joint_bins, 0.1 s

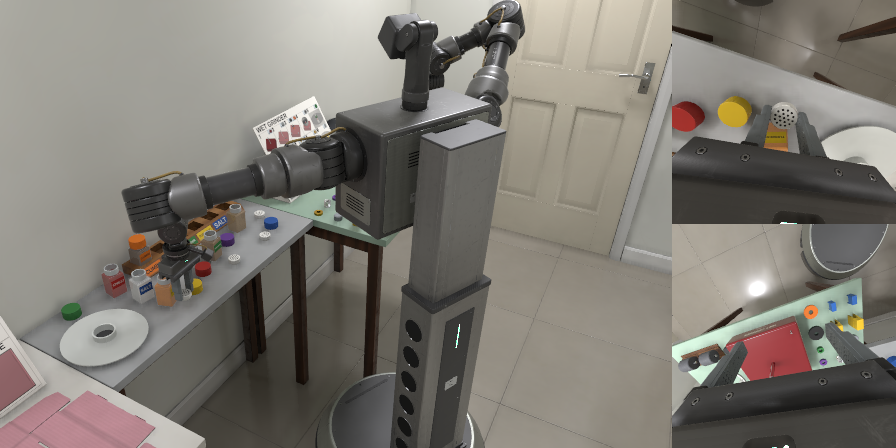R joints -36 130 32 137 -60 14 145, 371 -369 262, 0 0 -100, -31 95 0, 110. L joints 79 84 -104 113 -67 -11 146, 329 536 58, 0 0 -100, -49 87 0, 35. Torso joints 754. Base. Camera -905 927 996, 70 -51 -51, -59 -81 0

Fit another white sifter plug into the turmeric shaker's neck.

128 128 128 128 128 128 128 255 135 129 135 129 115 134 133 51 128 128 128 128
